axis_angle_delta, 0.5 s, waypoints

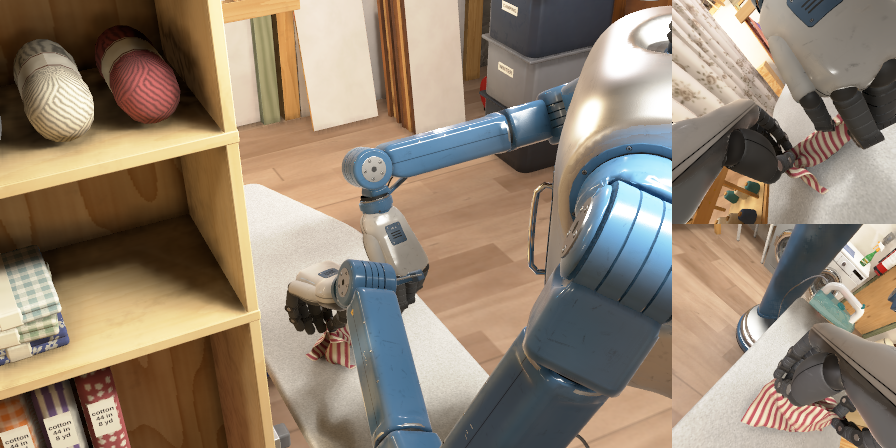R 502 -325 974, 17 -15 -97, -77 59 -23, 0, tips 21 59 175, 30 76 178, 6 72 175, -17 97 172, -39 73 155. L 602 -195 972, 18 -14 -97, -77 60 -22, 0, tips 25 -61 173, 30 -83 176, 6 -69 178, -18 -71 173, -39 -74 155. Camera 84 985 2028, 32 -78 -54, -93 -36 -5

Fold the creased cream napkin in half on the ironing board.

right position: -5.7 4.4 -4.1; rotation: -0.56 -0.82 -0.06 2.8; thumb: 0.2 1.1 -0.4; index: -0.1 -1.1 -0.4; middle: 0.0 0.1 0.0; ring: 0.0 0.0 0.0
left position: -5.7 4.4 -4.3; rotation: -0.71 -0.70 0.02 2.8; gripper: 0.0; thumb: -0.2 -0.4 -0.2; index: 0.0 0.1 -0.1; middle: 0.1 0.4 -0.2; ring: 0.0 0.0 0.0; little: 0.0 0.0 0.0
